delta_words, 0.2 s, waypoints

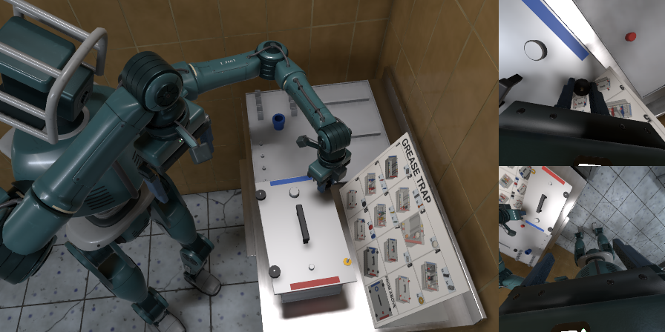R -152 581 392, 0 100 0, -59 0 -80, 110. L 140 984 599, -1 100 0, 77 1 64, 27. Base. Camera 1144, -6 83 56, 100 7 0

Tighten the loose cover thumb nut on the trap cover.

R right 0 L right 1 ccw 18 open 14 B500500500
